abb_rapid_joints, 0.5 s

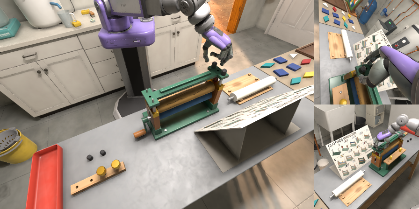R joints -40 99 70 18 -66 -30, 497 460 256, 0 0 -100, 38 93 0, 42, tips 15 19 122, 24 76 123, 6 76 123, -8 31 78, -18 32 70. Torso joints 654. Base. Camera 991 240 586, -65 -4 -76, 2 100 -7
MoveAbsJ [-39.9,98.7,70.1,18.0,-65.8,-30.5], vmax, fine, tool0;
g_MoveTo 42.1;
Set_thumb [15.2,19.1,121.6];
Set_index [24.0,76.1,122.7];
Set_middle [6.1,76.4,123.0];
Set_ring [-8.4,31.3,78.1];
Set_little [-18.1,32.2,70.4];
Set_torso [653.7];
Set_base [0.0,0.0,0.0];

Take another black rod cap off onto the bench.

MoveAbsJ [-39.8,97.5,69.4,18.5,-65.0,-31.4], vmax, fine, tool0;
g_MoveTo 42.3;
Set_thumb [15.2,19.3,121.6];
Set_middle [6.0,76.0,123.0];
Set_ring [-8.5,31.1,77.5];
Set_little [-17.8,32.5,71.1];
